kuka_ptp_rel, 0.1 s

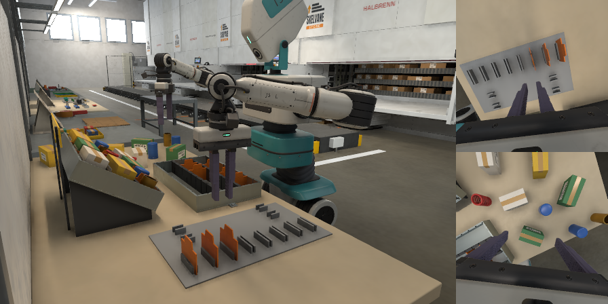R joints 118 68 -99 104 -76 105 -114, 412 -367 1037, 0 0 -100, -50 -87 0, 128. L joints 98 67 -88 95 95 -99 -63, 459 393 965, 0 -1 -100, 100 -2 0, 24. Torso joints 330. Base. Camera 747 1058 1259, -40 -88 -25, -91 41 1

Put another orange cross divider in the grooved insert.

L: PTP_REL {A1 -0.35, A2 0.35, A3 0.04, A4 -3.09, A5 -0.58, A6 0.12, A7 -1.57}
